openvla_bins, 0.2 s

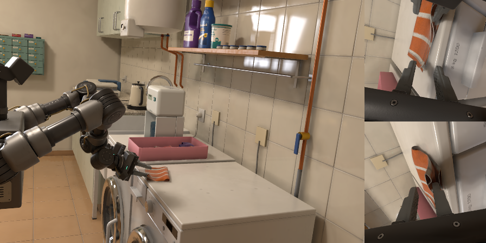R -150 210 1511, 78 30 54, -41 91 9, 26. L -210 195 1596, 88 45 13, -46 89 3, 33. Base. Camera 1375, 8 -98 -18

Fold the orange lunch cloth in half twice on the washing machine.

130 128 128 127 134 129 60 128 128 128 128 128 128 75 128 128 128
